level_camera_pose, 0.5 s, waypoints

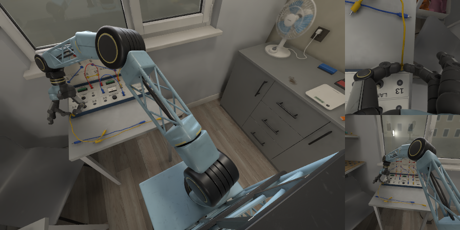R -561 638 484, 3 91 -40, -90 -15 -41, 4, tips 0 -16 158, 30 95 176, 0 11 161, -30 95 176. Base. Camera 693, 0 80 60, 100 0 0
R360659371503591460410485459004t500500500i500500500m500500500r500500500 B500500500

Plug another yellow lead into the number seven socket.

R357655376490599508409494459000t500508496m500488493
